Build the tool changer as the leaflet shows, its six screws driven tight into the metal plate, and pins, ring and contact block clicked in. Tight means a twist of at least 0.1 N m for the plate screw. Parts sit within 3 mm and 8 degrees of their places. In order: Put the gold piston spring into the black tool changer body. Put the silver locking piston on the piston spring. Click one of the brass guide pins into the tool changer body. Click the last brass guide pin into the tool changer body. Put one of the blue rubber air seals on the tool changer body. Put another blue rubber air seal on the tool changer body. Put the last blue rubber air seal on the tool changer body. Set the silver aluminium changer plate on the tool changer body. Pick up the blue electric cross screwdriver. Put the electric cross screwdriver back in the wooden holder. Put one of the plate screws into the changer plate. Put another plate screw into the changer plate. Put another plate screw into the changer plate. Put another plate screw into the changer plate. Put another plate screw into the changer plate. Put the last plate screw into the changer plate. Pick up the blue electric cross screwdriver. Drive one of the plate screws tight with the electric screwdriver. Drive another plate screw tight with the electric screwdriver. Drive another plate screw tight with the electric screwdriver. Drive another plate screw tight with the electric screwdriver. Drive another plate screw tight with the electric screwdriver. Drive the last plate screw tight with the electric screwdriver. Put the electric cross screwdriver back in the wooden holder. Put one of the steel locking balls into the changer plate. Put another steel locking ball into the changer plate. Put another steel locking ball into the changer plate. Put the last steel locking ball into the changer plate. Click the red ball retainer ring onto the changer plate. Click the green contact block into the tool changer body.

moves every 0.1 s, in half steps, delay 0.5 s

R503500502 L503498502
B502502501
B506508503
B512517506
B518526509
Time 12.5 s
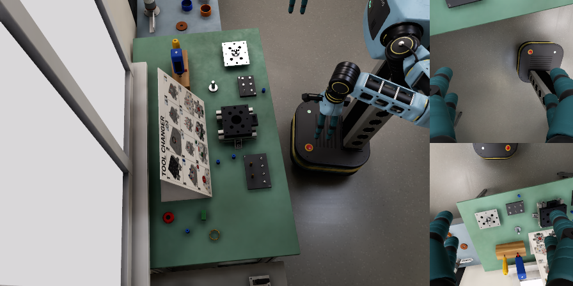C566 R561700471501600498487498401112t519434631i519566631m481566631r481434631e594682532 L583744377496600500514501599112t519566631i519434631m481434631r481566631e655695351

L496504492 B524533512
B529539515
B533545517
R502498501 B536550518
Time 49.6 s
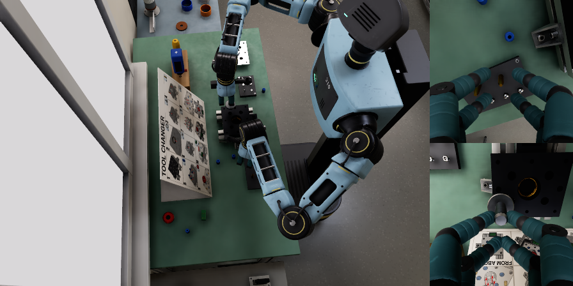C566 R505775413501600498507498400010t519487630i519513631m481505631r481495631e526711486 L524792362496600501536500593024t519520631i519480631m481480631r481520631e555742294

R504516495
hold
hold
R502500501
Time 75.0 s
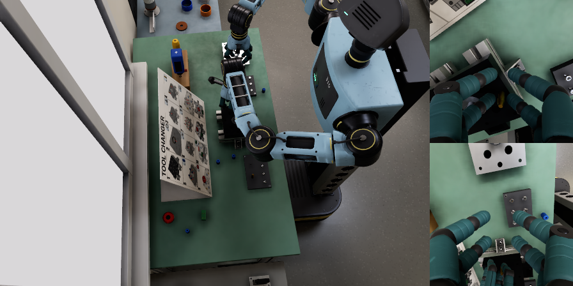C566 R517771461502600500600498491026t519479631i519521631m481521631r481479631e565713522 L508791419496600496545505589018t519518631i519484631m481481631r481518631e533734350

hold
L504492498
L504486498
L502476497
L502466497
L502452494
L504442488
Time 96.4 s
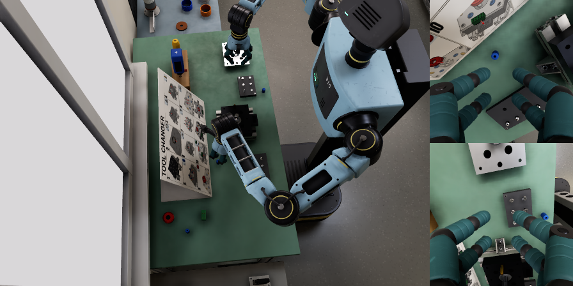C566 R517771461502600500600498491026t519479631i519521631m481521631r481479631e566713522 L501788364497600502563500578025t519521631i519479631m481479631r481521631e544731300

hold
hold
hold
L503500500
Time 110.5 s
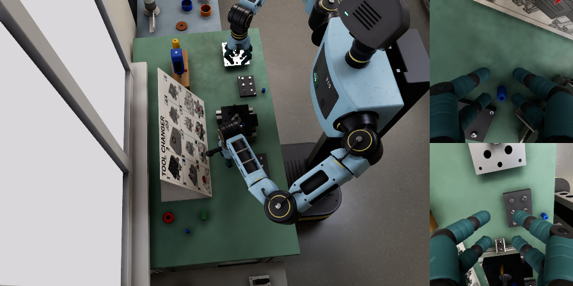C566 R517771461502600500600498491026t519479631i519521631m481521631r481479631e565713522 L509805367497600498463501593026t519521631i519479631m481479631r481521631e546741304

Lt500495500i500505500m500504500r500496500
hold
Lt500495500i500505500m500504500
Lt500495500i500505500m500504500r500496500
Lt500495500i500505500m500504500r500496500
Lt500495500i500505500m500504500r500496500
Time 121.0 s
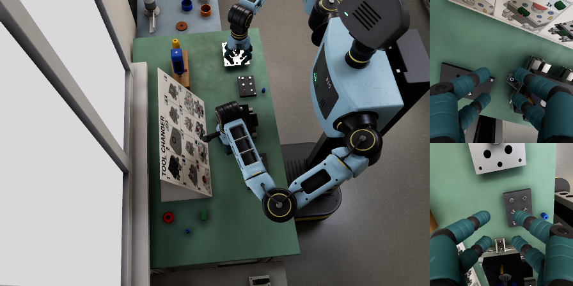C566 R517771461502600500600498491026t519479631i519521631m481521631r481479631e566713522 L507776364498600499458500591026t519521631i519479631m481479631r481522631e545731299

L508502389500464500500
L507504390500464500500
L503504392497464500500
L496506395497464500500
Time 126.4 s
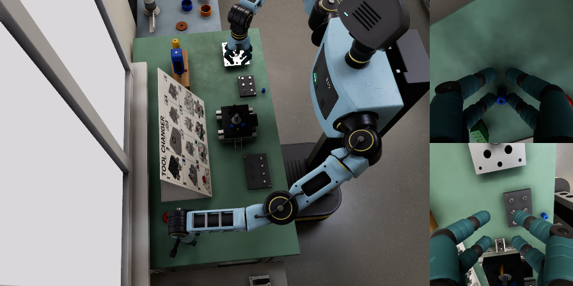C566 R517771460502600500600498491026t519479631i519521631m481521631r481479631e566713522 L470807294499600496407500537007t519511631i519488631m481486631r481514631e543735303

Lt500494496i500509495m500512495r500489496
Lt500491495i500514492m500516493r500485494
Lt500492496i500513493
Lm500514494
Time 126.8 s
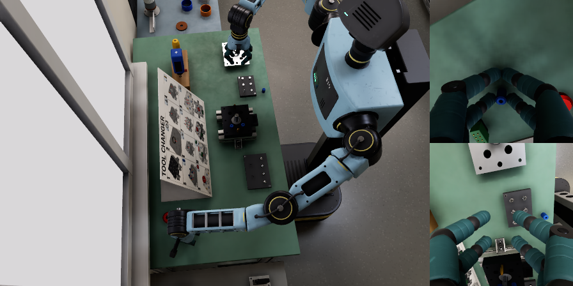C566 R517771460502600500600498491026t519479631i519521631m481521631r481479631e566713522 L470807294499600496407500537000t519506632i519492631m481485631r481514631e543735303

hold
hold
L503486500
L503472502
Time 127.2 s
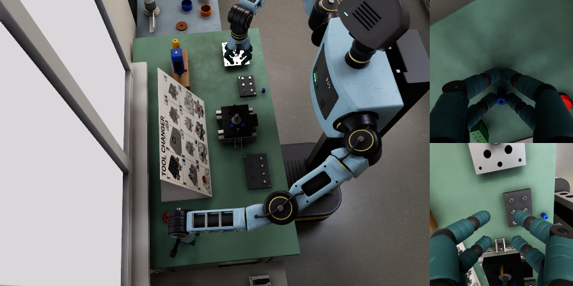C566 R517771460502600500600498491026t519479631i519521631m481521631r481479631e566713522 L470807294499600496407500537000t519505630i519494630m481488631r481513630e543735303

L505450504
L514432505
L536426512
L563430520
L585442523501506498500
L597452527501514498500
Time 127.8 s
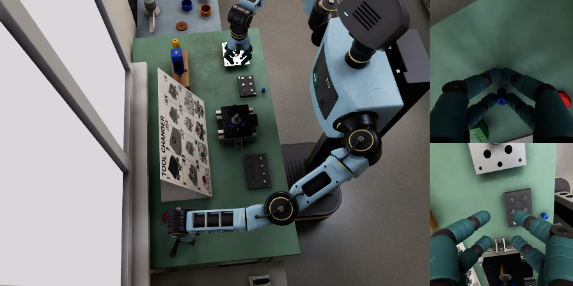C566 R517771460502600500600498491026t519479631i519521631m481521631r481479631e566713522 L470804294499600496407500537000t519505630i519494630m481488631r481513630e544734301

L600458530502524497500
L600460533502532497500
L601462535502536497500
L603462539501538496500
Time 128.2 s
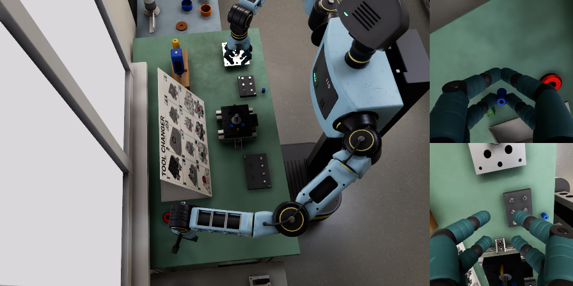C566 R517771460502600500600498491026t519479631i519521631m481521631r481479631e566713522 L477792296498600496407500537000t519505630i519494630m481488630r481513630e554730289

L598462546501538496500
L586464555502538497500
L556472572502538497500
L530484590502538497500
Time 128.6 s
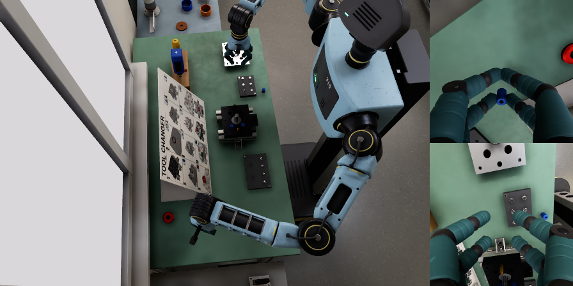C566 R517771460502600500600498491026t519479631i519521631m481521631r481479631e566713522 L493784301497600496413500550000t519505630i519494630m481488630r481513630e567727279

L507492605501540498500e446514525
L496496609501540498500
L493498610501538498500
L494498608501538498500
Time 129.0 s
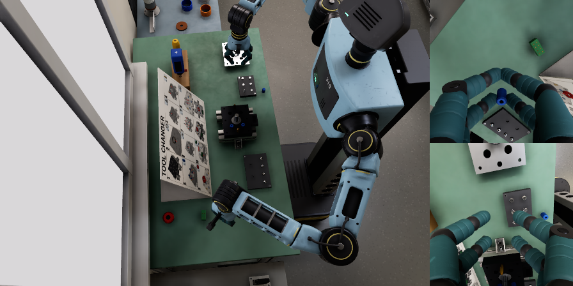C566 R517771460502600500600498491026t519479631i519521631m481521631r481479631e565713522 L509778309496600496427500568000t519505630i519494630m481488630r481513630e576723275

L500496607500538500500
L503496607500538500500
L503496607502538501500
L500494607502538501500
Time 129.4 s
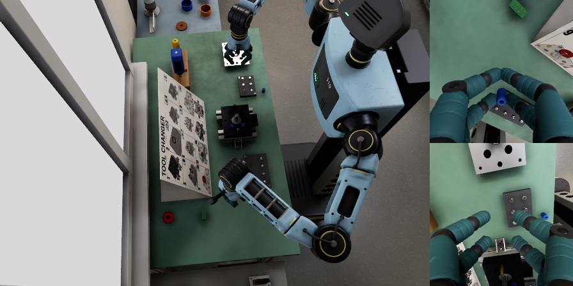C566 R517771460502600500600498491026t519479631i519521631m481521631r481479631e565712522 L509777326497600497445501583000t519505630i519494630m481488630r481513630e566726280

L499494609502538501500
L496494609500538500500
L493494610500538500500
L491494608501536498500
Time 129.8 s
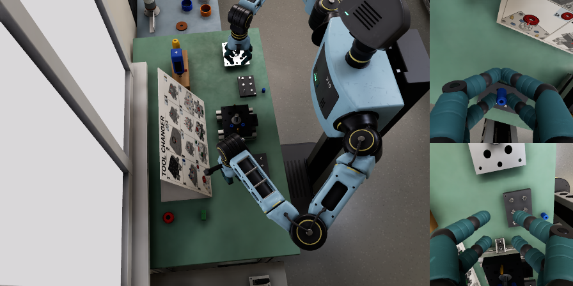C566 R517771460502600500600498491026t519479631i519521631m481521631r481479631e565712522 L508776345497600497465501594000t519505630i519494630m481488630r481513630e554730289

L491494608502526501500
L491496608
L494500608
L494504608
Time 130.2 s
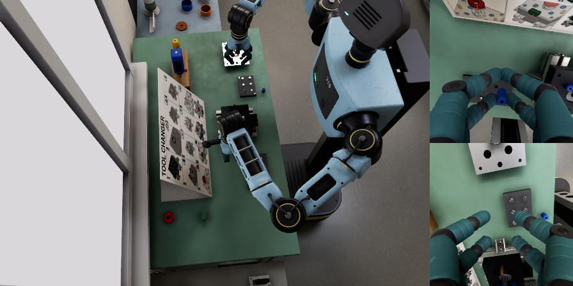C566 R517771461502600500600498491026t519479631i519521631m481521631r481479631e565712522 L507775364497600498488502599000t519505630i519494630m481488630r481513630e543732302

L497508608
L498512606
L499522592
L499536572
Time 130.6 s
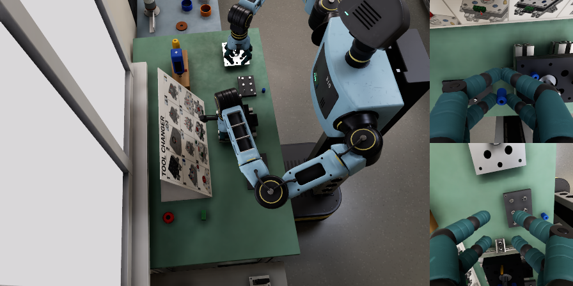C566 R517771461502600500600498491026t519479631i519521631m481521631r481479631e565712522 L505775384497600498502502600000t519505630i519494630m481488630r481513630e535731319

L499546544
L499550522
L501542506
L501530498
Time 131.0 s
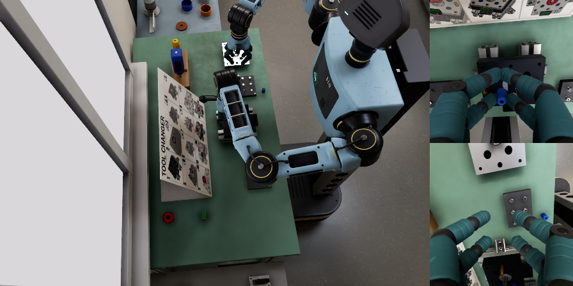C566 R517771461502600500600498491026t519479631i519521631m481521631r481479631e565712522 L504777403497600498503502600000t519505630i519494630m481488630r481513630e532731336

hold
L502506497
hold
hold
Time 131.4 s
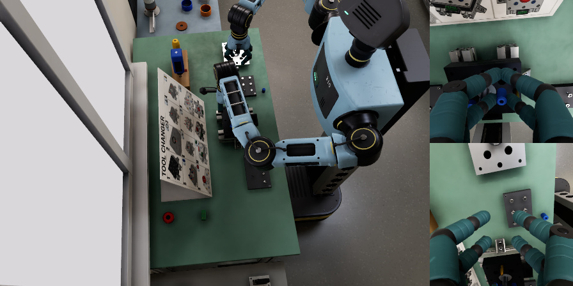C566 R517771461502600500600498491026t519479631i519521631m481521631r481479631e565712522 L504784411497600498502502600000t519505630i519494630m481488630r481513630e532734342

hold
hold
hold
L502498497
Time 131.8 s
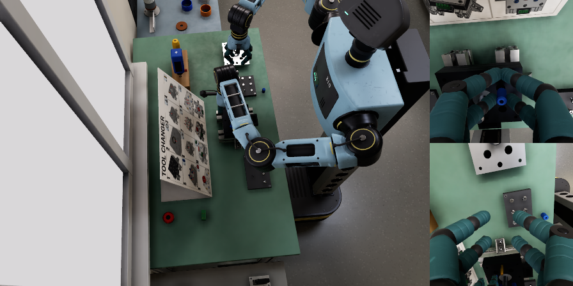C566 R517771461502600500600498491026t519479631i519521631m481521631r481479631e565712522 L504787411496600499502501600000t519505630i519494630m481488630r481513630e533735341

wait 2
L502502497
L504504498498500499500
L505506496
L505508496
L502508497498500499500
L502506497
hold
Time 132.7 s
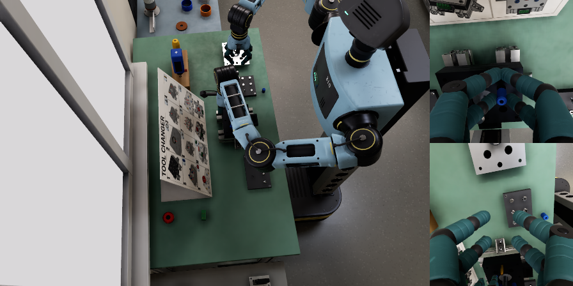C566 R517771461502600500600498491026t519479631i519521631m481521631r481479631e565712522 L504787410496600499502501600000t519505630i519494630m481488630r481513630e533735341

hold
hold
hold
L503500500
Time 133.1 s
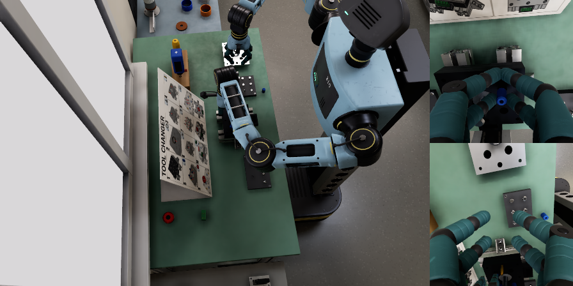C566 R517771461502600500600498491026t519479631i519521631m481521631r481479631e565712522 L504789410497600498502502600000t519505630i519494630m481488630r481513630e533735342

hold
L503502500
L503502500
L503504500
hold
L502504497
L502504497
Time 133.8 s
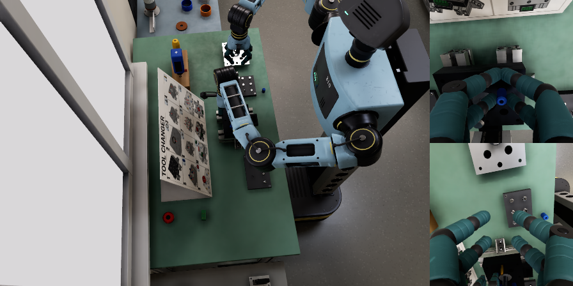C566 R517771461502600500600498491026t519479631i519521631m481521631r481479631e565712522 L504789410497600497502503600000t519505630i519494630m481488630r481513630e533735342

L502506497
hold
L501504498
hold
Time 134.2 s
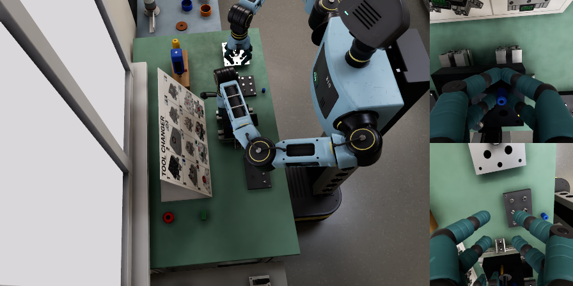C566 R517771461502600500600498491026t519479631i519521631m481521631r481479631e565712522 L504790410497600497502503600000t519505630i519494630m481488630r481513630e533736342

L502502497
hold
hold
hold
